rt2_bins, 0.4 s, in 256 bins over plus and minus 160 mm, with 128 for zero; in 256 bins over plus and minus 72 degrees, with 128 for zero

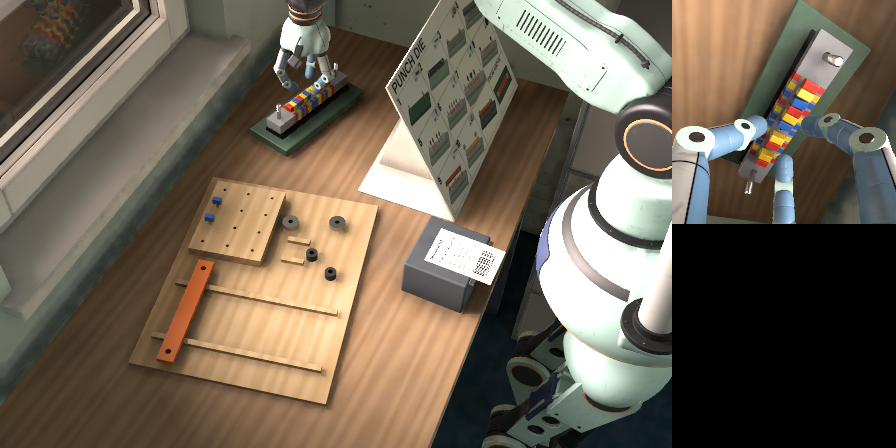R 634 -198 97, 0 0 -100, 95 -30 0, 37, tips 0 -26 146, 22 13 147, -25 14 147. Base. Camera 85 963 1149, 25 -61 -75, -92 -40 1

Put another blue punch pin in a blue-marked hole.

0 138 139 127 128 128 129 190 128 128 128 128 128 128 128 128 128 128 128 128
